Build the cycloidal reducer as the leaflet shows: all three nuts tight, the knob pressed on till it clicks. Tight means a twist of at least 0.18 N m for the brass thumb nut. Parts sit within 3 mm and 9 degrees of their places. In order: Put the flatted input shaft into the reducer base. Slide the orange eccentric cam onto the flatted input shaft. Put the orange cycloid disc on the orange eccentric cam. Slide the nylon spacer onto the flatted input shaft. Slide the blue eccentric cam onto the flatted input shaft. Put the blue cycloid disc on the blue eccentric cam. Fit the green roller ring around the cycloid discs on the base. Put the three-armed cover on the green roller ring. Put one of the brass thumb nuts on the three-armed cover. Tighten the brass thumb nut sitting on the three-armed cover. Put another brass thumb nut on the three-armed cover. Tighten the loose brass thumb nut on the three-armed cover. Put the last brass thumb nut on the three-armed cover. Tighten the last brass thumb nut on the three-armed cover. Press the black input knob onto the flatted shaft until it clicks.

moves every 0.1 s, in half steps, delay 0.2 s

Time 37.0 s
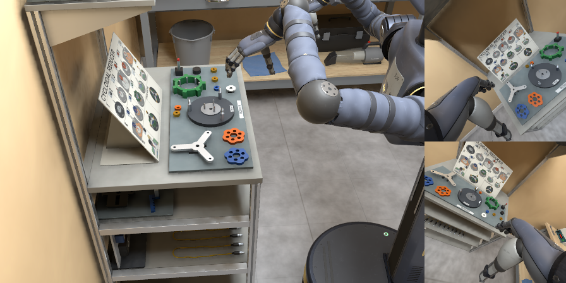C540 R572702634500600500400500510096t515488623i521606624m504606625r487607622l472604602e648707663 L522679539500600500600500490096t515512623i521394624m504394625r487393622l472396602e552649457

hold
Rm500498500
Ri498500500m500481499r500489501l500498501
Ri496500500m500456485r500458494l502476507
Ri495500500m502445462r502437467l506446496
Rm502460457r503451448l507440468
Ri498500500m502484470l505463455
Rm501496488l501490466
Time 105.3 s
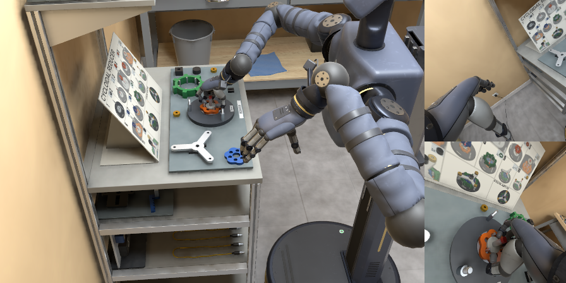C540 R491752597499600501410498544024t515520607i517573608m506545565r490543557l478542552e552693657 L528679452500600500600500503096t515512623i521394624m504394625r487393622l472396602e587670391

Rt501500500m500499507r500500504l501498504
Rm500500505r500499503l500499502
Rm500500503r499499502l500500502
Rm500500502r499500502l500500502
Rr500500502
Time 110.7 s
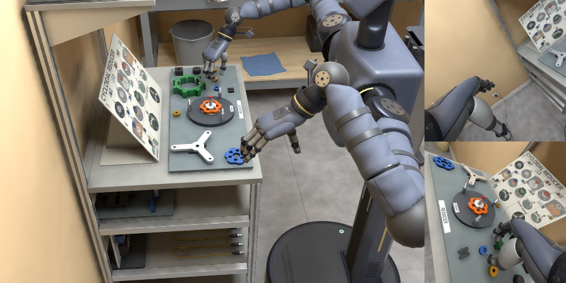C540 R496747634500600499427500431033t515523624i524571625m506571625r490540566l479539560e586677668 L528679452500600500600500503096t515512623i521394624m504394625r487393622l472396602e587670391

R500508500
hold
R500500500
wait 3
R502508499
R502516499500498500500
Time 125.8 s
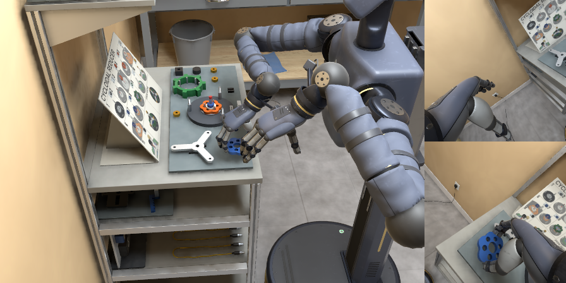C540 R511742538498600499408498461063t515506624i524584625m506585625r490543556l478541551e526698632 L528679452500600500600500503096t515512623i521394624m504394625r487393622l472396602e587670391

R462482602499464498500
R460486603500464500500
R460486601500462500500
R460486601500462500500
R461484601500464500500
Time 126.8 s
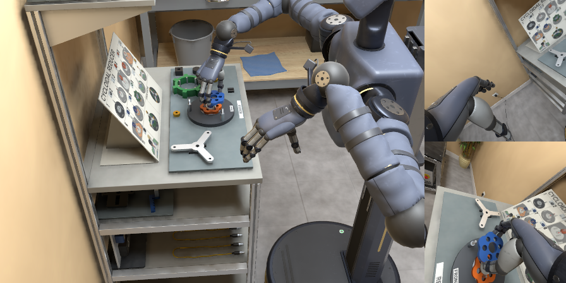C540 R491732591500600499450499413063t515506624i524584625m506585625r490543556l478541551e563682663 L528679452500600500600500503096t515512623i521394624m504394625r487393622l472396602e587670391

R498518507
hold
hold
hold
hold
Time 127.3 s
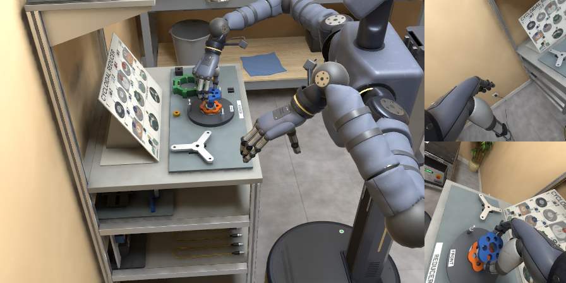C540 R490735594500600499453499412063t515506624i524584625m506585625r490543556l478541551e563683663 L528679452500600500600500503096t515512623i521394624m504394625r487393622l472396602e587670391

Rt501538493
hold
hold
R501510502500498500500
R501522504
R501532502
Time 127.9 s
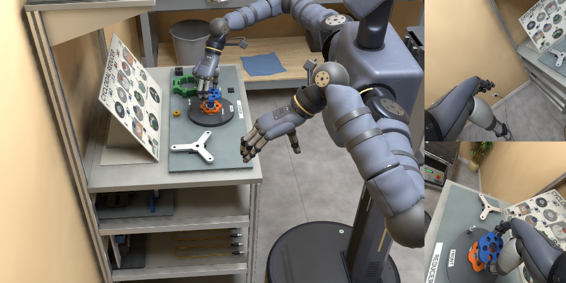C540 R490737594500600499454499411063t513506624i524584625m506585625r490543556l478541551e563683663 L528679452500600500600500503096t515512623i521394624m504394625r487393622l472396602e587670391

R500532500
R500526500
R500516500t504538493
hold
hold
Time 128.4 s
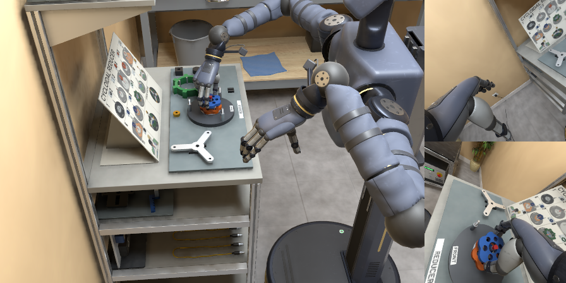C540 R490743594500600499454499411063t513506624i524584625m506585625r490543556l478541551e563685663 L528679452500600500600500503096t515512623i521394624m504394625r487393622l472396602e587670391

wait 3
R502502499
R502504499500502500500
R502506499
R500506500
R500508500
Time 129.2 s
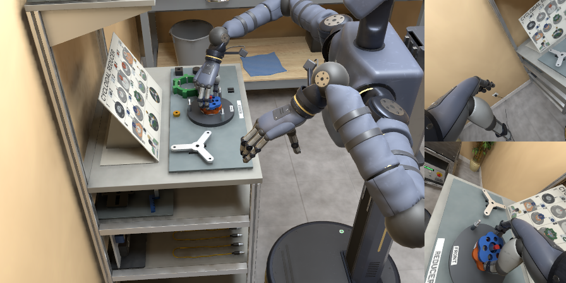C540 R490744594500600499453499412063t514506624i524584625m506585625r490543556l478541551e563685663 L528679452500600500600500503096t515512623i521394624m504394625r487393622l472396602e587670391

R500506500
R500504500
hold
hold
hold
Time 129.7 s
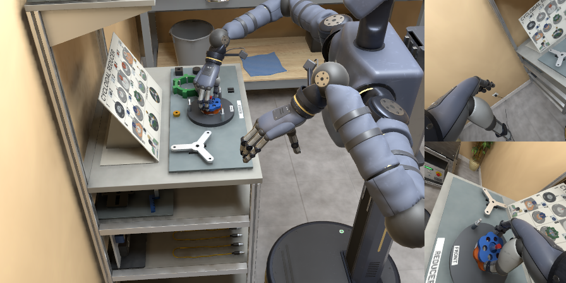C540 R490746594500600499453499412063t514506624i524584625m506585625r490543556l478541551e563685663 L528679452500600500600500503096t515512623i521394624m504394625r487393622l472396602e587670391

R500504500
R500508500
Rt505538493
hold
hold
Rt501520499i499491500m500491499
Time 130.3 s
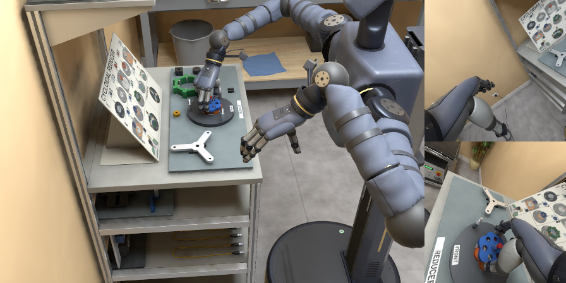C540 R490747594500600499453499412063t515506624i524584625m506585625r490543556l478541551e563685663 L528679452500600500600500503096t515512623i521394624m504394625r487393622l472396602e587670391

Rt499500500i500499500m500500501
Rt499499500i500501500m500502500
R500502500t499498500i500503500m500503500
Rt500497500i500504500m500504500
Rt500494500i500507500m500507500r500499502l500499501
Ri500506500r500497503l501498505
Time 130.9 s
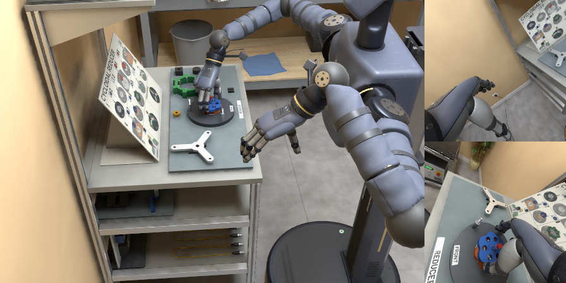C540 R490747594500600499453499412070t514503624i523587625m506588625r490543556l478541551e563685663 L528679452500600500600500503096t515512623i521394624m504394625r487393622l472396602e587670391

Rt501498500r500498506l500499504
Rt501501500r500499504l500499503
Rl501499504
Rt500502500r500500502l501499504
Rt500501500r500500502
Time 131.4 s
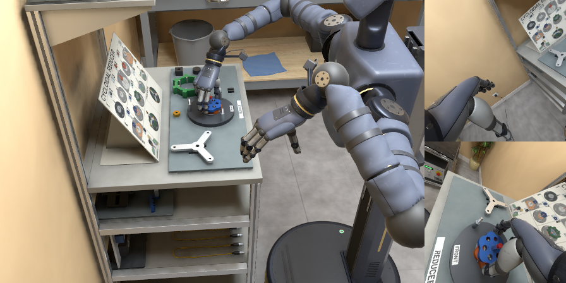C540 R490747594500600499453499412080t515498624i523593625m506594625r490540561l478539555e563686663 L528679452500600500600500503096t515512623i521394624m504394625r487393622l472396602e587670391

Rr500500502
Rr500500502l500500501
Rr500500502
R502490499t500492500i500508500m500508500r500500502
R502472499t500488499i500510500m500513500e503486503
R501448502e503478503
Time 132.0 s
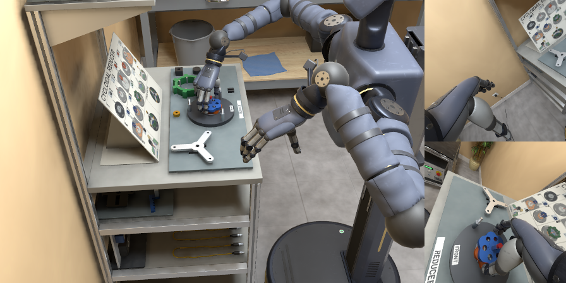C540 R490746594500600499453499412084t515497625i523596626m506596626r490540565l479539559e563685663 L528679452500600500600500503096t515512623i521394624m504394625r487393622l472396602e587670391

R499424503i500505499
R489422521500502500500
R474440551500506500500
R463470576499508498500
R455498590499510498500
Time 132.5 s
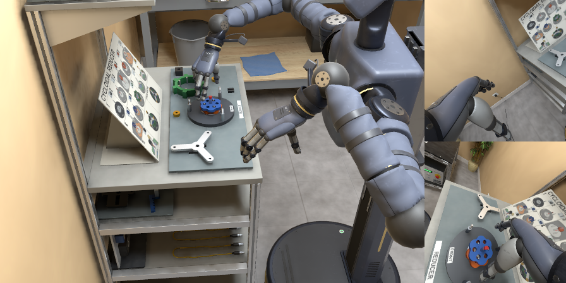C540 R487729601499600499451499413096t515488623i524605625m506607625r490540566l479539559e565681664 L528679452500600500600500503096t515512623i521394624m504394625r487393622l472396602e587670391

R453518595502510499500
R453524595502510499500
R452524593502510499500
R454526593503510501500
R462536579503508501500
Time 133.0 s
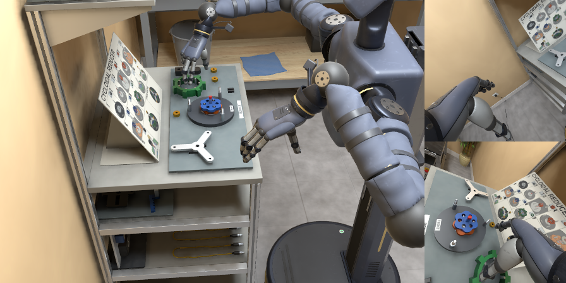C540 R476733624501600499444500417096t515488623i524605625m506607625r490540566l479539559e564682663 L528679452500600500600500503096t515512623i521394624m504394625r487393622l472396602e587670391

R474554555503506501500e482512492
R485556529e489512494
R495544510500502500500e492506497
R500526500e499506498
R500510500e500500500
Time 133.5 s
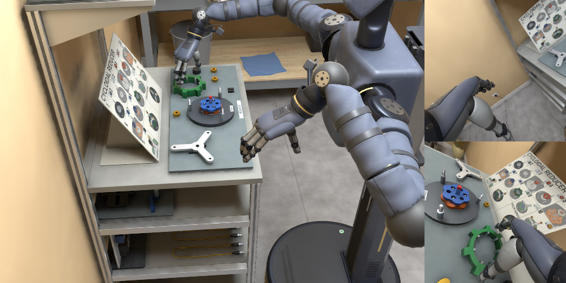C540 R470746637501600499440500420096t515488623i524605625m506607625r490540566l479539559e560685662 L528679452500600500600500503096t515512623i521394624m504394625r487393622l472396602e587670391

hold
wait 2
Rt500499500i500502499
Rt500493497i500509496m500504498r500499505l500500501
Rt500485492i499517490m499512493r498509529l500500515
Rt502481487i498521487m498518488r496544547l497521541
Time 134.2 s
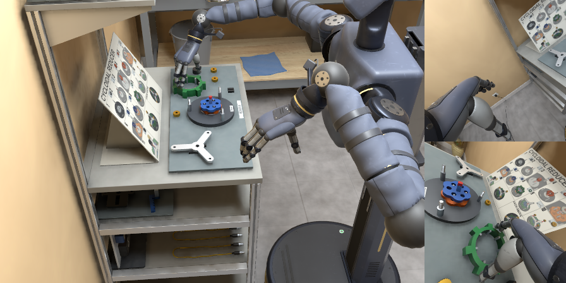C540 R470746637500600500440500420096t515485622i523605624m506608625r490540567l479539560e559685662 L528679452500600500600500503096t515512623i521394624m504394625r487393622l472396602e587670391

Rt500483487i498517486m498518486r496579535l491562539
Ri499510490r499572510l487583507
Rt496496496m499506495r502541493l493559486
Rm500502498r502516493l500524484
Rm500501499r500511494l502509490
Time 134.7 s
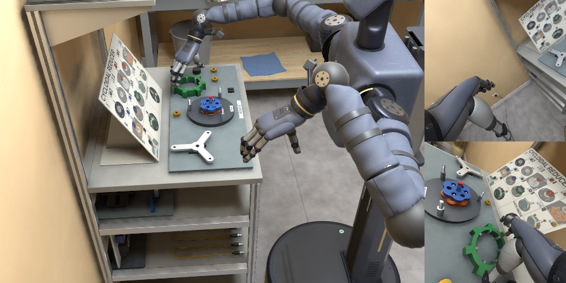C540 R470746637500600500440500420096t515464608i521629608m504629610r487617612l468610598e559685662 L528679452500600500600500503096t515512623i521394624m504394625r487393622l472396602e587670391

R500506500t502504504i500495504m500495504r500501502l503500500
R500514500
R500522500t502505504m500495504
R500526500i500502499m500501500
R500524500t501506503i500499501m500499500
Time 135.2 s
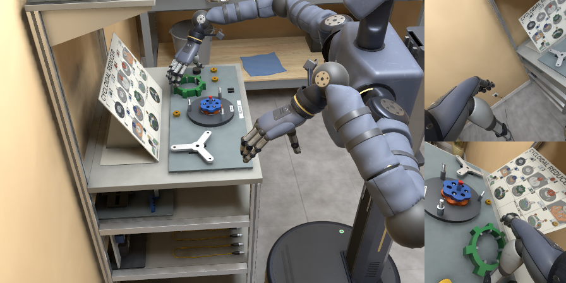C540 R470749637500600500440500420096t515468611i521625611m504625613r488625610l471620589e559686661 L528679452500600500600500503096t515512623i521394624m504394625r487393622l472396602e587670391

R502516499t501500500i500499502m500499501
R500508500t500503502i500498501m500497501
Rt500512506i499493503m500495502
Rt499500500i500498501m500499500
Rt500505503i500496503m500499501
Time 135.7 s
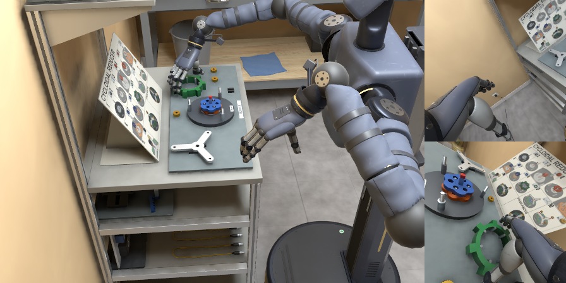C540 R470753637500600500440500420096t515472614i521624612m504623613r488624610l471620589e558687661 L528679452500600500600500503096t515512623i521394624m504394625r487393622l472396602e587670391

Rt500510504i500494503m500497501
Rt500511505i500493503r500494504l501495505
Rt500491495i500500501m500498503l501496504
Ri500504500r500494504l501496504
Rt500491495i500502501m500499503r500500499l500495504
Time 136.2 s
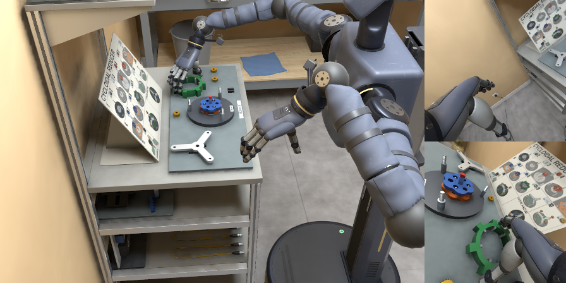C540 R470753637500600500440500420096t515482618i521615616m504619615r488622612l472618592e559687661 L528679452500600500600500503096t515512623i521394624m504394625r487393622l472396602e587670391

Rt500496497i500498502m500496503r500501499l500495504
R503502501t500497498i500495503m500495503l500495504
Ri500495503m500495503l500495504
Rt500498499i500496503m500496503l500495503
Ri500496503m500496503l500494504
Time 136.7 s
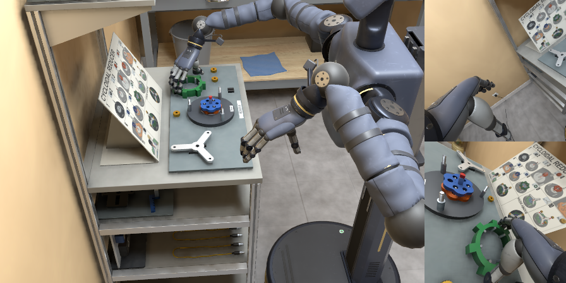C540 R470753637500600500440500420096t515469612i521614619m504614621r487622612l472609599e559687661 L528679452500600500600500503096t515512623i521394624m504394625r487393622l472396602e587670391

Ri500501499m500495503l500495503
Rt500504502i500496501m500498500r500499501l500499501
Rt500512507i500491503m500496500r500498501
Rt501519510i500487505m500493501r500496502
Rt501518507i500487504m500493501
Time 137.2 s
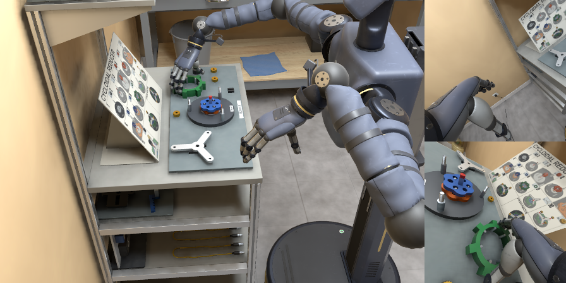C540 R470753637500600499440500420096t515470612i521612620m504612623r488621613l472604602e559687661 L528679452500600500600500503096t515512623i521394624m504394625r487393622l472396602e587670391

Rt501516505i499484506m500490503l500498501
Rt500519505i499483506m500490503r500498501l500497502
Rt500521505i499482506m500489503l500496502
Rt499520505i499480506r500498501
Rm501488502
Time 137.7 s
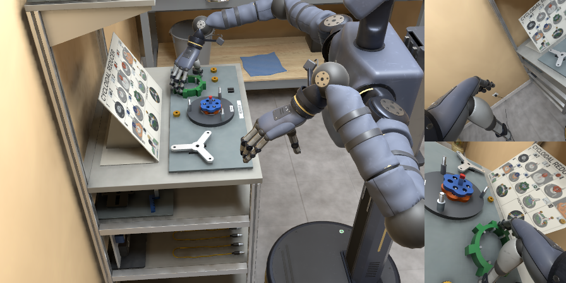C540 R470752637500600499440499420096t516481619i521611622m503609624r487619614l472601604e559687661 L528679452500600500600500503096t515512623i521394624m504394625r487393622l472396602e587670391

hold
R501504502504500499500
hold
hold
hold
R500490500t497519504i499479506r501498501
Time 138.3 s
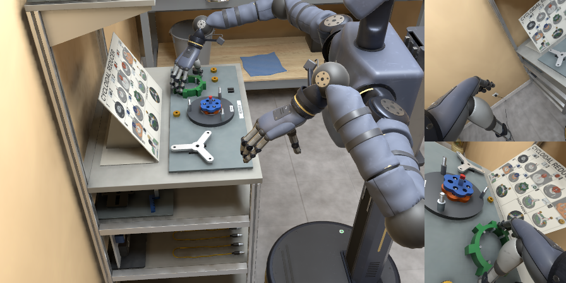C540 R470752637499600499440499420096t516481620i522611622m504609625r487618614l472600605e559687661 L528679452500600500600500503096t515512623i521394624m504394625r487393622l472396602e587670391

R500472500
R500444500
R502424495500498500500
R511416479500490500500
R520424458500480500500
R529450442500470500500
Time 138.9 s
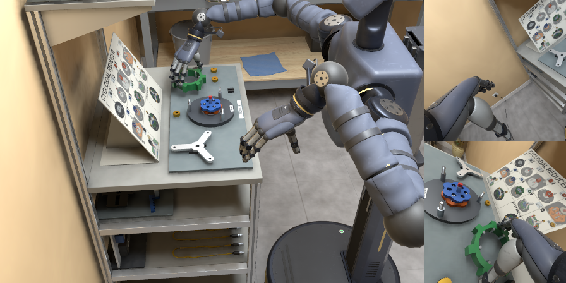C540 R471741636500600500441500419096t515481620i522610623m504609625r488618615l472600605e560683662 L528679452500600500600500503096t515512623i521394624m504394625r487393622l472396602e587670391

R536476433499464498500
R539490429499462498500
R537490430497462499500i498480506r501497501
R539490429497462499500
R539492427498464501500e484498493
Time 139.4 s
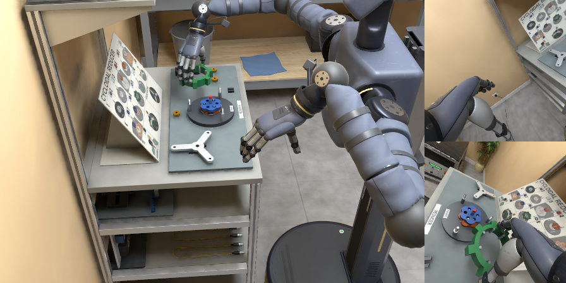C540 R480731618501600500471500404096t515481620i522610623m504609625r488618615l472600605e560683662 L528679452500600500600500503096t515512623i521394624m504394625r487393622l472396602e587670391

R537492430498464501500r500499501e482496492
R535496435497466499500t501515502i500490501m500490500r499500500l500497502e479496491
R529500446499470498500t502512502i500495500r499500500l500496502e481506490
R520502462499480498500t502489500i501512497m500497499r499497503l500503499e484504491
R509502484t501492500i501516496m500496499r500498502l500499500
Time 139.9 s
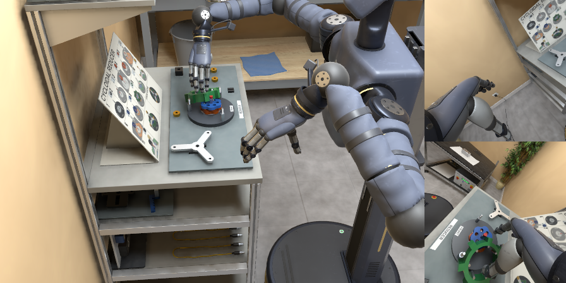C540 R489730601501600499502499400068t514505624i520583629m504593626r488615616l472597606e555683660 L528679452500600500600500503096t515512623i521394624m504394625r487393622l472396602e587670391

Rt500499499m500496500r500497503
Rt500503499m500495500r500495503l500503499
R500500500500500500500t500503500i500505498m500495500r500495503l500504499
Rt500504500i500508498m500495500r500494502l500505498
Rt500505500i500509498m500495500r500495501l500499500
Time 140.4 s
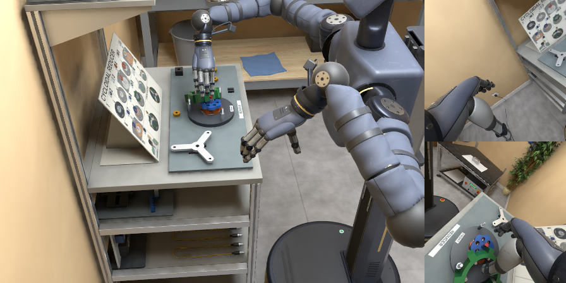C540 R490730598501600499506499400076t515500624i521595627m504588625r488611620l472600605e554683659 L528679452500600500600500503096t515512623i521394624m504394625r487393622l472396602e587670391

Rm500495500r500496501l500496502
Rt500504500m500495500r500494501l500501500
Rt500504500m500495500r500494500
Rt500504500m500495500l501499500
Rt500504500m500495500r500496500l500496502
